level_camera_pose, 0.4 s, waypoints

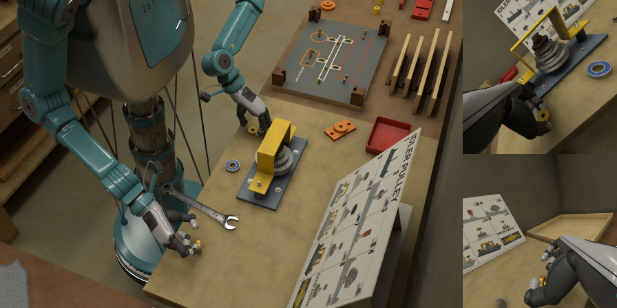R -116 987 628, 81 58 5, 8 -3 -100, 25, tips 17 19 107, 17 75 108, 6 44 75. L 18 1024 1011, 0 100 0, -91 0 40, 21, tips 15 -29 124, 24 -67 125, 6 -65 125. Base. Camera 1899, -3 74 67, 100 4 0
R471747407581558505508497400025t500500500i500500500m500500500 L505756503500600500409500540021t500500500i500500500m500500500 B500500500

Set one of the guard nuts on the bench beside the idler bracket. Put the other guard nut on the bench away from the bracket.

R470745407536593507518501402025m500500501 L505756503500600500409500540006t503481494i498514495m500505498
